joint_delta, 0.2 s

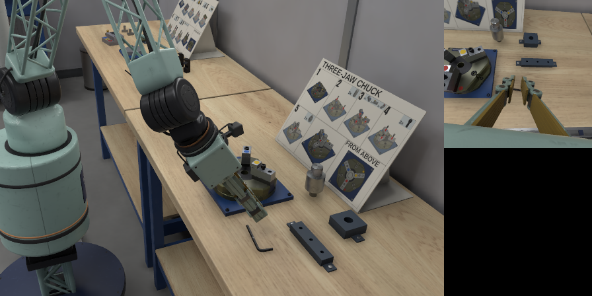R joints 68 30 118 66 33 62, 466 -620 81, 56 -4 -83, -10 -99 -2, 20. Torso joints 28. Base. Camera 53 -1352 717, 35 79 -50, 92 -39 3

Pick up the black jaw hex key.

R539545498664539320500 B500500500
